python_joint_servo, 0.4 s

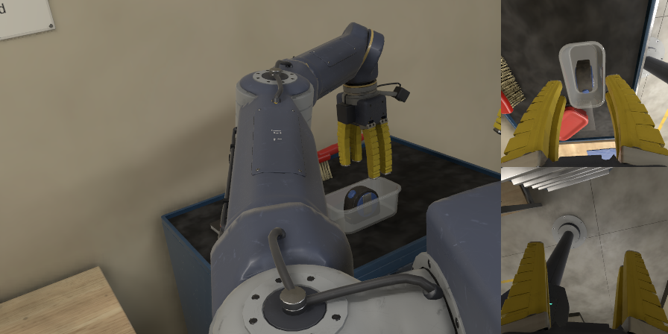R joints 107 33 -74 120 -113 132 -145, 429 -124 1255, 0 0 -100, 16 -99 0, 110. L joints 96 4 -99 39 -114 108 -61, 782 69 1074, -1 0 -100, -88 -48 0, 67. Camera -229 235 1541, 92 6 -39, 0 -99 -14
right.servo_j([1.862, 0.578, -1.286, 2.086, -1.964, 2.295, -2.537])
right.gripper.move(0.110)
left.servo_j([1.669, 0.070, -1.731, 0.683, -1.994, 1.890, -1.070])
left.gripper.move(0.067)

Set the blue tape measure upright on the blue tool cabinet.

left.servo_j([1.636, 0.124, -1.722, 0.778, -2.007, 1.836, -0.999])
left.gripper.move(0.040)
